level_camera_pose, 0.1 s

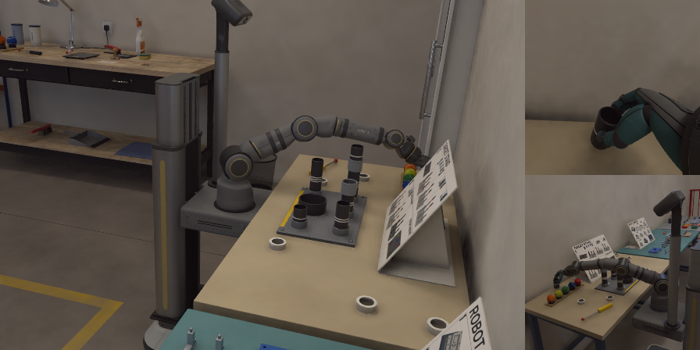R 654 632 1704, 50 83 24, 67 -21 -71, 35, tips 13 17 104, 18 65 105, 3 63 105. Base. Camera 701, 2 36 93, 100 -5 0
R663658676550583524567479429035t500500500i500500500m500500500 B500500500

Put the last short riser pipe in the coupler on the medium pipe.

R658646673550584523566480428020t501515497i500488498m500493499
